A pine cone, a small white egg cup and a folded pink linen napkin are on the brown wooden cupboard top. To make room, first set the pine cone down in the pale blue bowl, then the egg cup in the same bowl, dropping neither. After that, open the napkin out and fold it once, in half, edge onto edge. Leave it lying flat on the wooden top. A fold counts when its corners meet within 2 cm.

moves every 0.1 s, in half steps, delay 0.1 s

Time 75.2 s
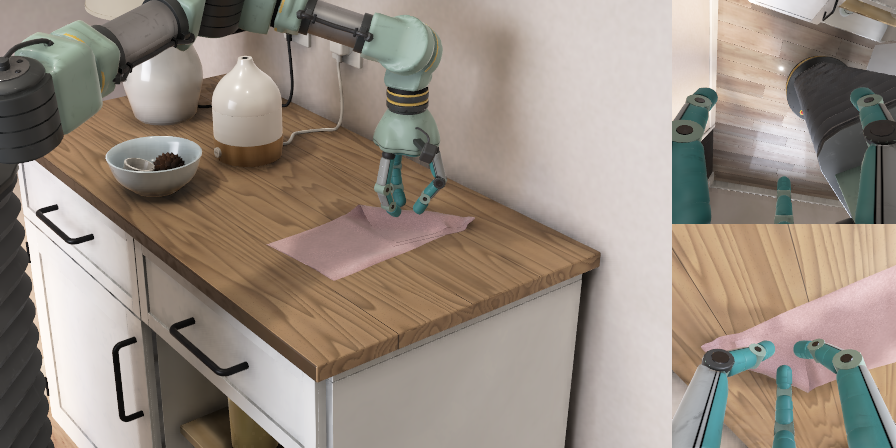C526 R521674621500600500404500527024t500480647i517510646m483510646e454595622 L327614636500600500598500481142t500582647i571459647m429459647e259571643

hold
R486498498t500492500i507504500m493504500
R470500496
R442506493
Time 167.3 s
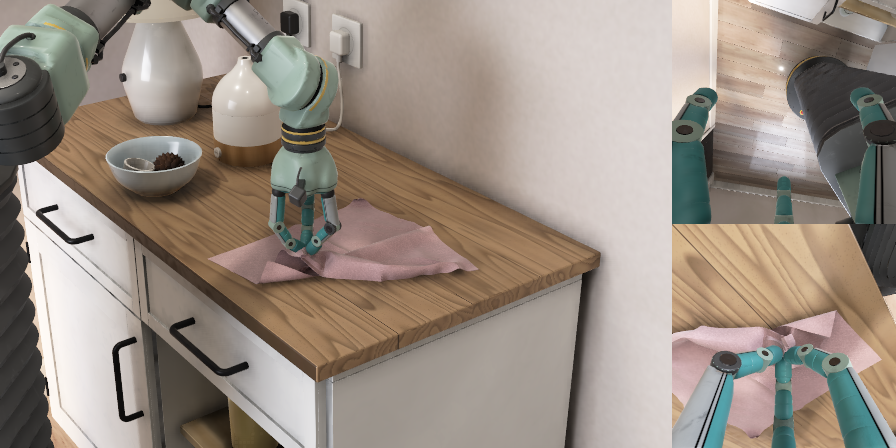C526 R484677597500600500419500558001t500490644i507504644m494503643e434582629 L326614636500600500598500481142t500582647i571459647m429459647e259571643

R507486473
R515478450
R523472427
R528478408e569474456
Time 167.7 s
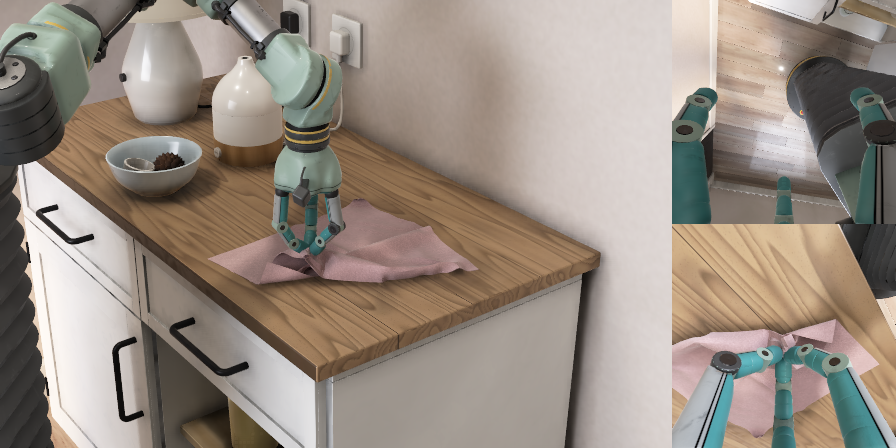C526 R487674590500600500419500559001t500490644i507504644m494503643e440578625 L326614636500600500598500481142t500582647i571459647m429459647e259571643

R532490401e579482450
R532506403e579498452
R529520412e574512453
R524530426
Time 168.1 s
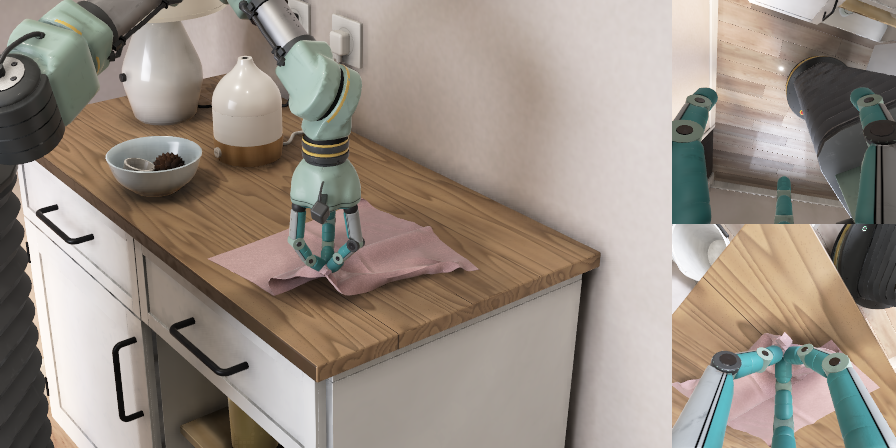C526 R492675573500600500419500558001t500490644i507504644m494503643e454577616 L327614636500600500598500481142t500582647i571459647m429459647e259571643

R520534439
R515534452
R512532464
R507524475
